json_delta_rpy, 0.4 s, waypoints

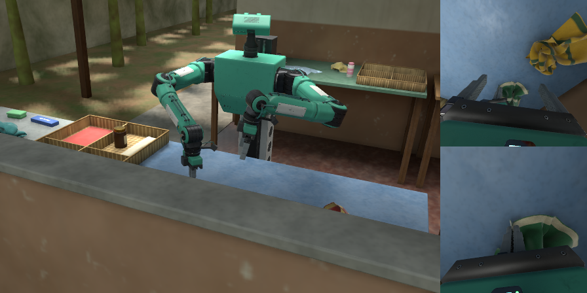R 710 9 36, 1 0 -100, 66 75 1, 3. L 674 211 203, 8 -20 -98, 92 39 0, 110. Base. Camera 2099 734 903, -84 -36 -41, -41 91 2

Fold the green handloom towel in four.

{"right": {"position": {"x": -33.5, "y": -33.7, "z": 12.5}, "rotation": {"roll": -0.1, "pitch": 0.3, "yaw": 0.0}, "grip": 0.03}, "left": {"position": {"x": 0.1, "y": 0.4, "z": -0.3}}, "base": {"forward": -0.1, "left": 0.1, "turn_left": 0.0}}
